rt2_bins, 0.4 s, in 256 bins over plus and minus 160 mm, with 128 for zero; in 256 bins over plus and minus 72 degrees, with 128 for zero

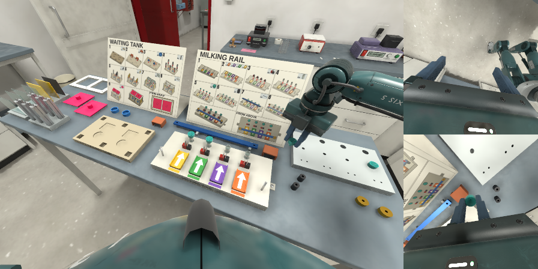R 445 -290 109, 0 0 -100, -79 -62 0, 24. L 217 471 206, 0 0 -100, -19 -98 0, 110. Base. Head 0 45. Camera 110 0 473, 70 0 -71, 0 -100 0

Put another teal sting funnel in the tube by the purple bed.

0 133 206 134 128 128 128 218 128 128 128 128 128 128 0 128 128 128 128 128
